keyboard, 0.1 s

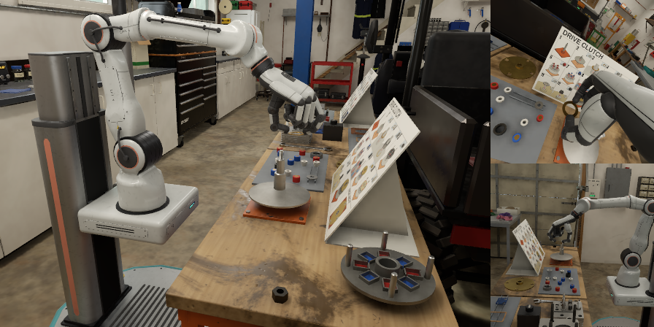R 144 256 971, 7 99 8, 94 -4 -34, 20, tips 24 38 154, 24 96 156, 9 63 93, -14 60 83, -30 58 75. Base. Camera 419, 0 33 94, 100 -1 0

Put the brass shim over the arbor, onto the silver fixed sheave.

> a6 s15 x15
